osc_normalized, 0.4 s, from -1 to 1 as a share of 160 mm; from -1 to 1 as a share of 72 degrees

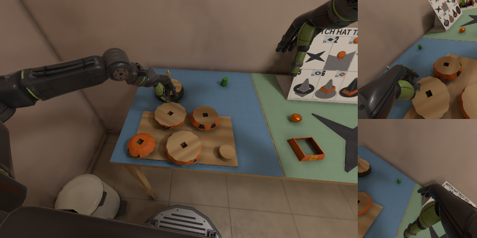R 511 -218 296, 0 0 -100, 100 0 0, 96, tips 15 -12 123, 21 106 124, 4 106 125, -13 107 122, -28 104 102. L 493 115 106, -11 -25 -96, -90 44 -1, 1, tips 17 -54 120, 20 -91 128, 4 -50 124, -12 -72 121, -27 -74 109. Base. Camera 97 11 514, 61 9 -79, 15 -99 0

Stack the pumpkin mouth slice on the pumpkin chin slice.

[0.000, 0.000, 0.000, 0.000, 0.000, 0.000, -1.00, 0.000, 0.000, 0.000, 0.000, 0.000, 0.000, 0.000, 0.000, 0.000, 0.000, 0.000, 0.000, 0.000, 0.000, 0.000, -0.084, -0.071, -0.071, 0.000, 0.000, -0.006, -0.67, -0.004, 0.282, 0.011, 0.003, -0.057, -0.012, 0.004, -0.246, 0.000, 0.000, -0.152, 0.004, -0.004, -0.138, -0.031, 0.000, 0.000, 0.000]
